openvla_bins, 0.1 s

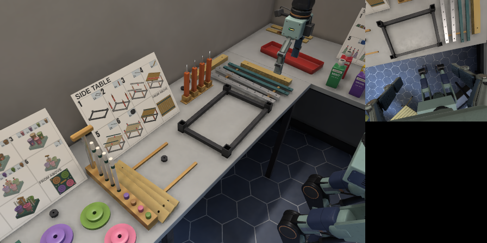R 379 -208 1048, 0 74 67, 62 -52 58, 138. Base. Camera 880, 0 -74 -67

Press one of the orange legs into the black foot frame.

128 128 128 128 128 128 255 142 131 127
